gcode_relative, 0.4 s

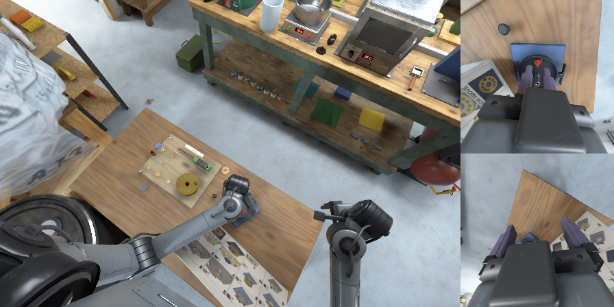R 401 -245 252, 0 0 -100, -86 -52 0, 94. L 357 78 89, 0 0 -100, 80 -60 0, 22. Base. Camera 210 27 965, 33 18 -93, 47 -88 0

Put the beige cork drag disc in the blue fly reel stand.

T2 G91 G1 X33.0 Y35.5 Z2.0 A0.0 B-0.3 C6.9 S50.4
